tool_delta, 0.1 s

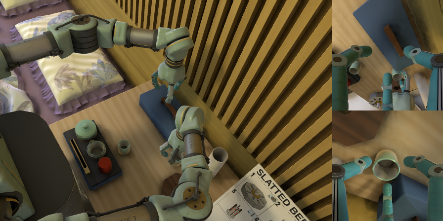R 160 924 448, -1 100 0, -57 0 82, 63, tips 0 -40 147, 34 20 146, -34 19 146. L 107 792 634, 0 100 0, 84 0 54, 62, tips 0 40 146, 34 -19 147, -34 -19 146. Camera 1741, 11 82 57, 99 -13 0

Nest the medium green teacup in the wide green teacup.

R500500506500500500501i500500500m501500500 L499505500500500498501i500500500m500500500
